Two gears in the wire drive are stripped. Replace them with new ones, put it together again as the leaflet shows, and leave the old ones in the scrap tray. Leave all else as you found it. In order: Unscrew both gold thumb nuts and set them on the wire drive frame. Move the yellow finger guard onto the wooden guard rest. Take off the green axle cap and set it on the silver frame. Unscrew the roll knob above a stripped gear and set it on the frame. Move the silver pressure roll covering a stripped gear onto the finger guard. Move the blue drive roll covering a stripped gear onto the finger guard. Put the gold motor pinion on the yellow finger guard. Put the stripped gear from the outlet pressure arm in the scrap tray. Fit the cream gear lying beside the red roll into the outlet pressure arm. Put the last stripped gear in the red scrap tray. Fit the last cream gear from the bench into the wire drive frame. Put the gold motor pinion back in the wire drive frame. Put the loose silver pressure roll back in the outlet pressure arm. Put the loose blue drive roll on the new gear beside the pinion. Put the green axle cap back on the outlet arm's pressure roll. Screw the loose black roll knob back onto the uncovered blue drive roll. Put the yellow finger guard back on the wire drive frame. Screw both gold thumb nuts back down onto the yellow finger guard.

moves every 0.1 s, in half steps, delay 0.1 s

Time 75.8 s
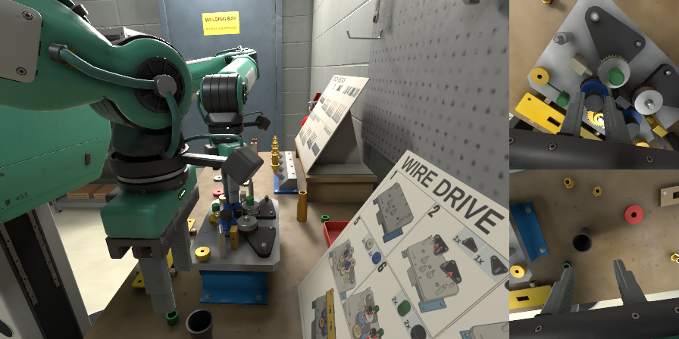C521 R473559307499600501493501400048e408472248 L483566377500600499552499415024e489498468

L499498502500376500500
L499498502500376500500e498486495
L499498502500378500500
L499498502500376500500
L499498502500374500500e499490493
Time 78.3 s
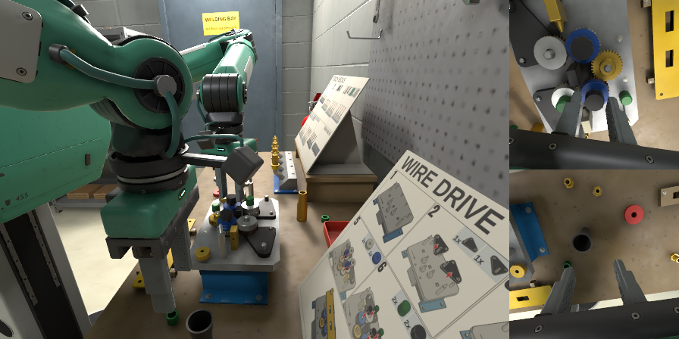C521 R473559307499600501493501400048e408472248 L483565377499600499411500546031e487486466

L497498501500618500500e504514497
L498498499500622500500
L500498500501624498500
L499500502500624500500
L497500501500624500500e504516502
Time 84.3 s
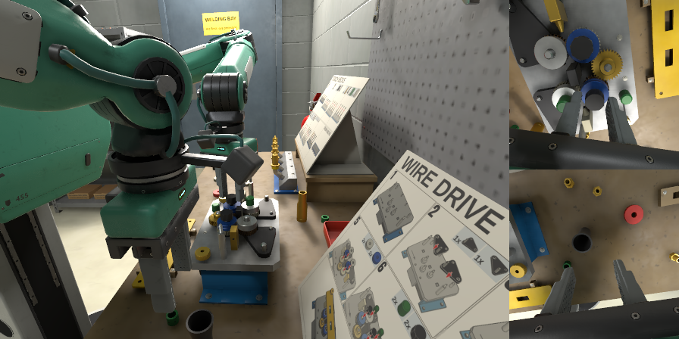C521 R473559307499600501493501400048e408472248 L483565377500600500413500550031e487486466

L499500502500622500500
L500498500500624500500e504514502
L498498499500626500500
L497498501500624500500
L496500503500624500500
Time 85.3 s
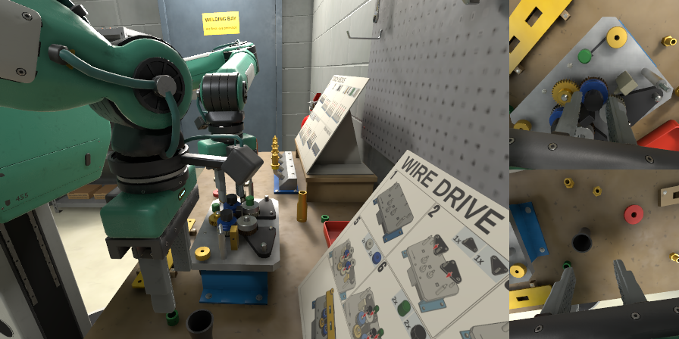C521 R473559307499600501493501400048e408472248 L483565377499600500591501542031e489494467

L499498502500622500500
L497500501500622500500
L499500502500624500500e502512501
L497498501500624500500
L497498501500624500500
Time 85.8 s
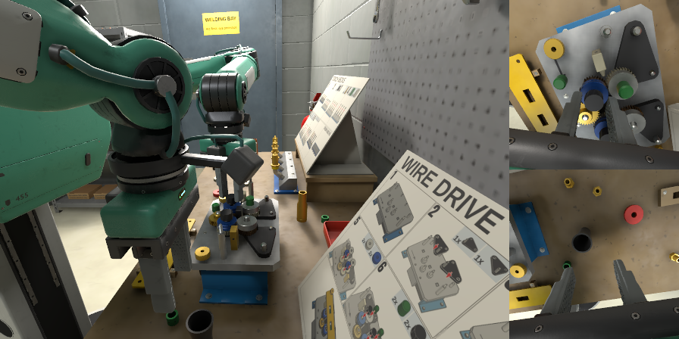C521 R473559307499600501493501400048e408472248 L483565377500600500577500437031e489497468

L497498501500624500500e502510501
L499498502500626500500
L499498502500624500500
L497500501502622501500
L498498499500596500469e502506496
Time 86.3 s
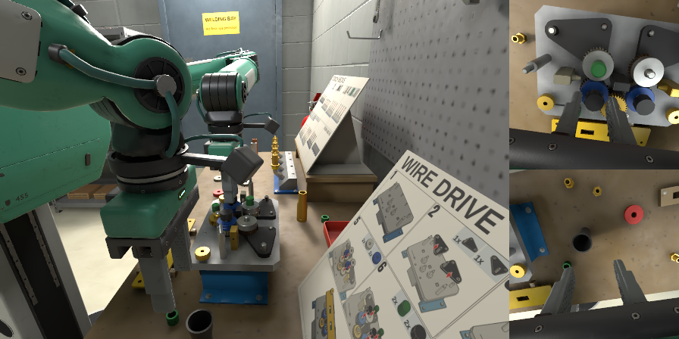C521 R473559307499600501493501400048e408472248 L483565377500600499476499403031e489500468

L498498499500550500500
hold
hold
L497498501500474500500
L497498501500426500500
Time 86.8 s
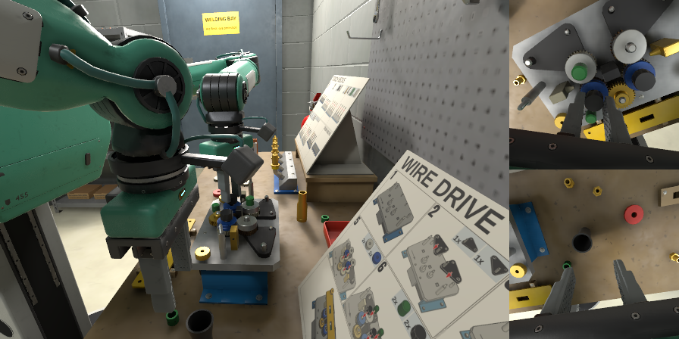C521 R473559307499600501493501400048e408472248 L483565377499600499437499422023e489501468

L497498501500390500500e499492497
L497498501500376500500
L497498501500376500500
L497498501500376500500e499490497
L497498501500376500500
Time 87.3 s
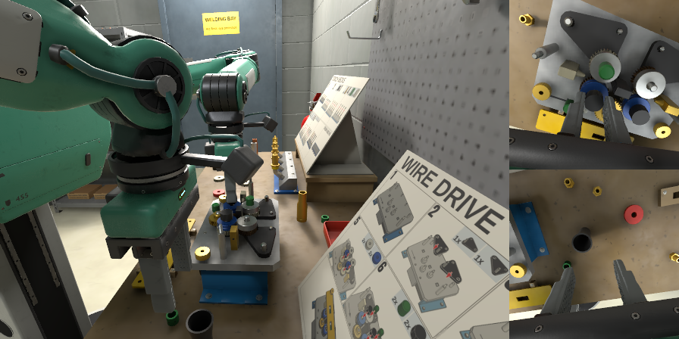C521 R473559307499600501493501400048e408472248 L483565377500600499522499402023e489499468

L497498501500374500500
L499498502500376500500e499490497
L499498502500376500500
L499498502500376500500
L499498502500376500500e498486495
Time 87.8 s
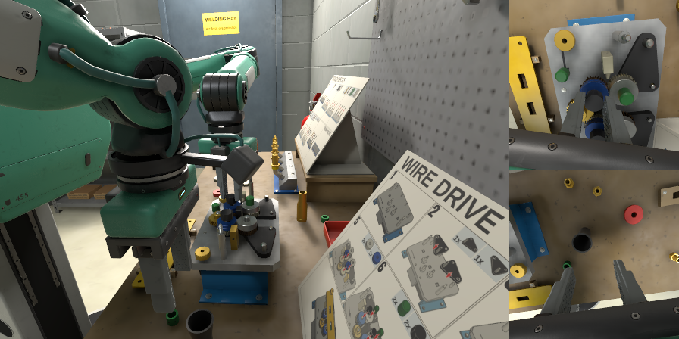C521 R473559307499600501493501400048e408472248 L483565377499600499597500477023e489496468

L499498502500374500500
L500498500501376498500
L499498502501376498500
L499498502500376500500e497484496
L499498502500376500500
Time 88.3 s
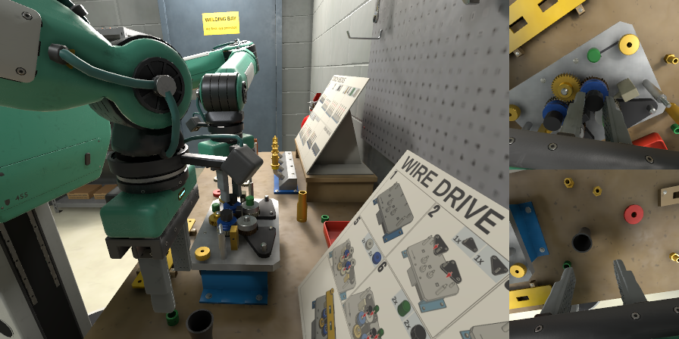C521 R473559307499600501493501400048e408472248 L483565377500600499563501578023e488493467

L499496502501378498500
L499496502501376498500
L499498502500376500500e497482494
L499500502500374500500
L499498502500376500500
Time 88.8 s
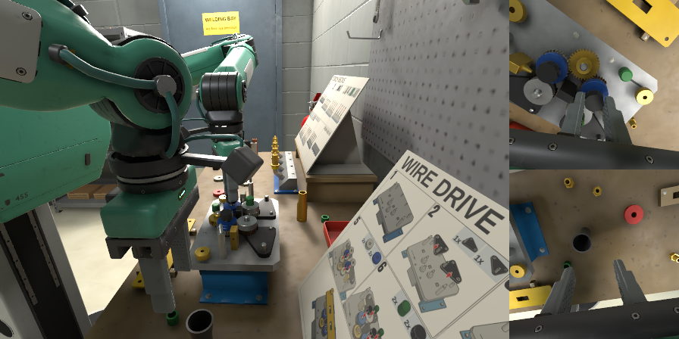C521 R473559307499600501493501400048e408472248 L483565377499600499456500590023e487488466

L499496502501404498500
L499494502501450498500
L499494502
hold
hold
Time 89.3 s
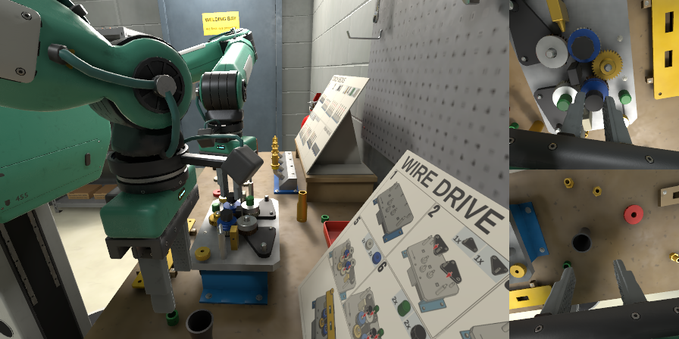C521 R473559307499600501493501400048e408472248 L483564377500600500410500544023e487486465

L499490502
L497482501
L496476495
L491476491500508500500
L489482486500540500500e502496488
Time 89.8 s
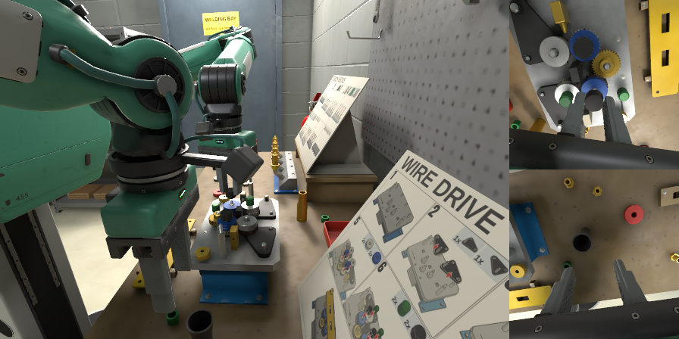C521 R473559307499600501493501400048e408472248 L483561376500600500410500544023e486484465

L487488482499576502500e505504482
L487492482500598500500
L487492482500606500500
L485494481500608500500
L486494479500608500500
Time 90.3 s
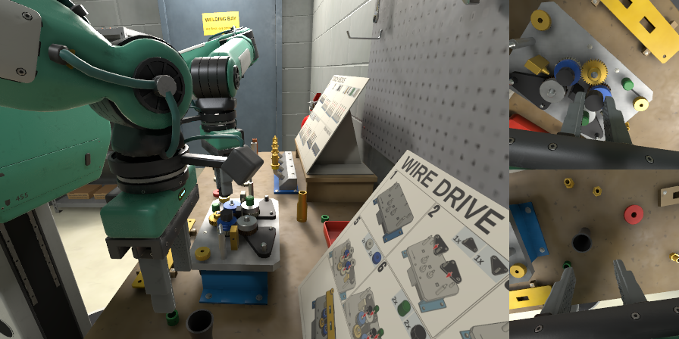C521 R473559307499600501493501400048e408472248 L480558371500600500465500594023e487485462

L485496481500608500500e507512479
L486496479498610499500
L485498481498610499500
L487500482500608500500
L487502482500608500500
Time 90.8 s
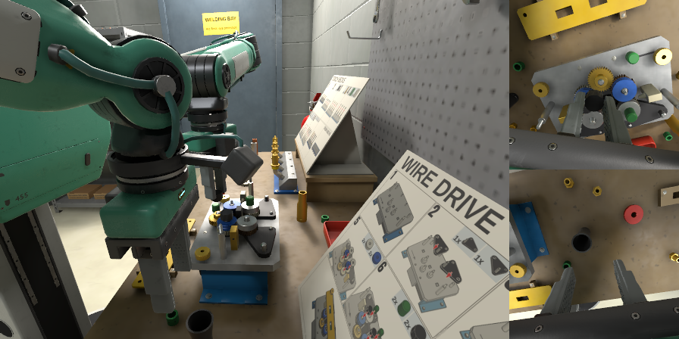C521 R473559307499600501493501400048e408472248 L477558366500600499559501580023e489489457

L486504479500608500500
L487508482500610500500e506520476
L488510485500608500500e505518478
L487512486500610500500e505518482
L489514487500608500500
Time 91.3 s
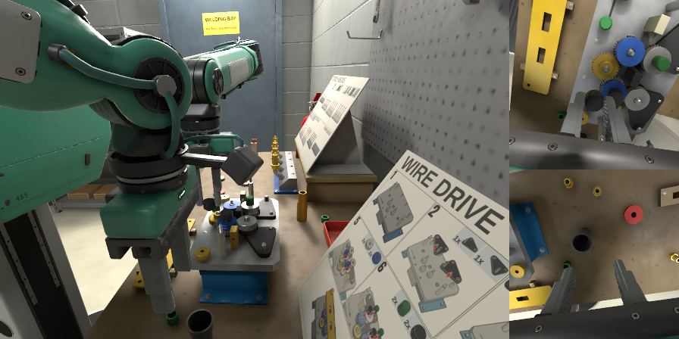C521 R473559307499600501493501400048e408472248 L474560361500600499600500495023e491494451

L490516488500608500500
L490518488500608500500
L490518488500610500500
L491518491500608500500e503520486
L493518492500610500500e502516488
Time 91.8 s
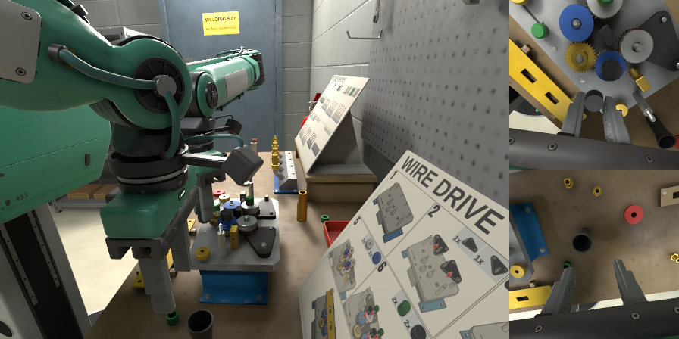C521 R473559307499600501493501400048e408472248 L472564357500600499551500414023e492500447

L493520492500604500500
L493528492500568500500
L494532495500528500500
L496528498
L497518501498502499500
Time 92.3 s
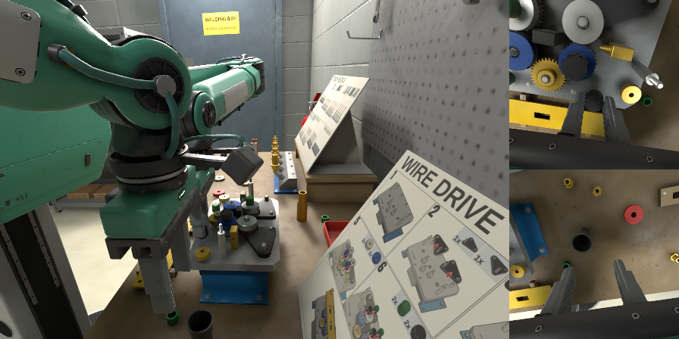C521 R473559307499600501493501400048e408472248 L471572355499600500493500400023e493505444

hold
L498502504500500500510
hold
hold
hold
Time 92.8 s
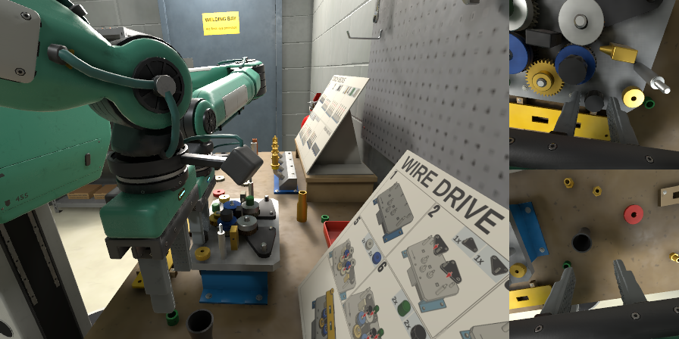C521 R473559307499600501493501400048e408472248 L471574355499600499493499400033e493507444

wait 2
L499484502
L499468502
L497448501
L501440503
L521448507
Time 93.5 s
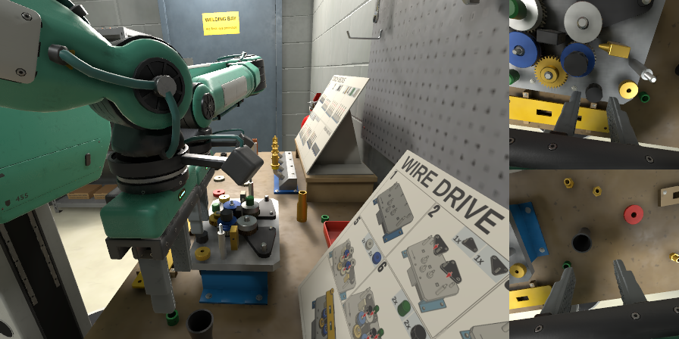C521 R473559307499600501493501400048e408472248 L471566355500600499493499400033e493504444

L545464512500500500516
L570480516
L586494522
L579506521e500506522
L561516516
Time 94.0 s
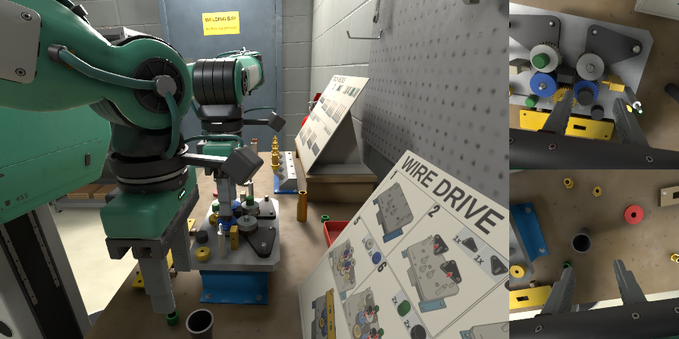C521 R473559307499600501493501400048e408472248 L487560358499600499492499400049e492501450

L534518509
L510518503
L499512502501500498500
L497506501
hold
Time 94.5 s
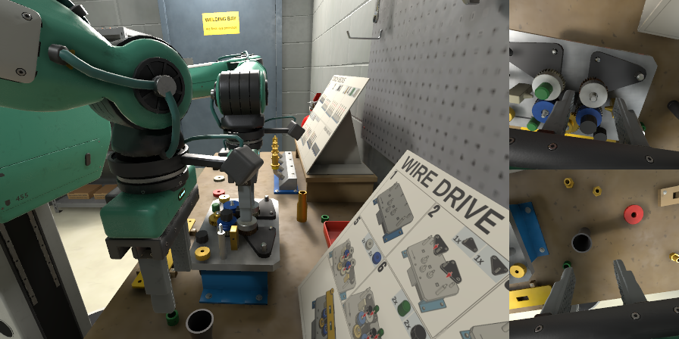C521 R473559307499600501493501400048e408472248 L493564360500600500493500400049e492503452

hold
hold
L499508502
L499516502
L499524502
L499526502
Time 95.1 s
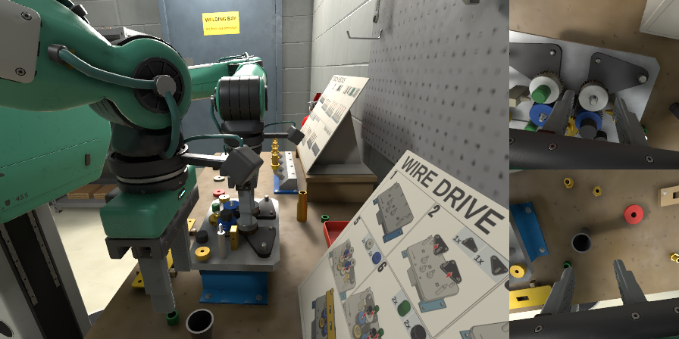C521 R473559307499600501493501400048e408472248 L493567360500600500493500400049e492504451

L497522501
L497512501
hold
hold
L498498504500500500460
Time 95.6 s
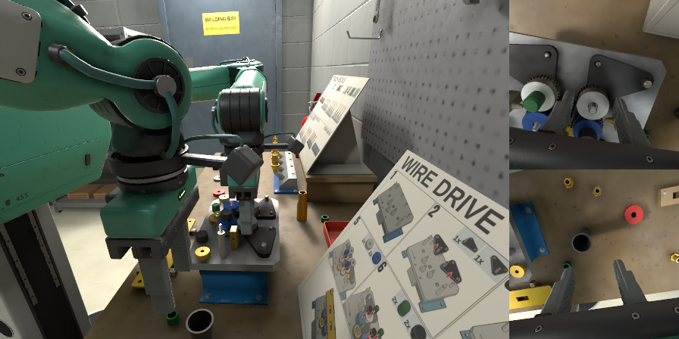C521 R473559307499600501493501400048e408472248 L493571360500600500493500400049e493507451

L498498504500500500460
L499498502500500500460
hold
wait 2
L499488502
L498478504
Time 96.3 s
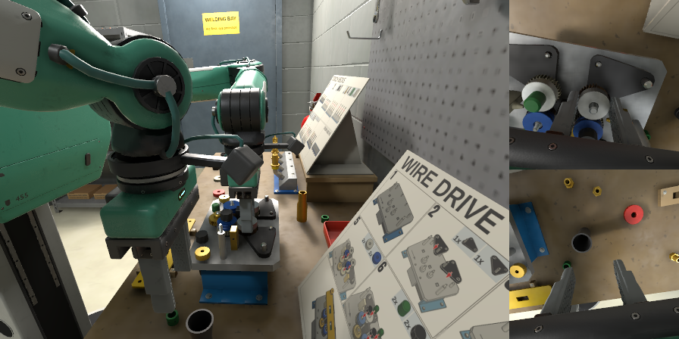C521 R473559307499600501493501400048e408472248 L493571360500600500493500400038e493507451

L498466504
L497460501
L496458500
L488464501
L459472497
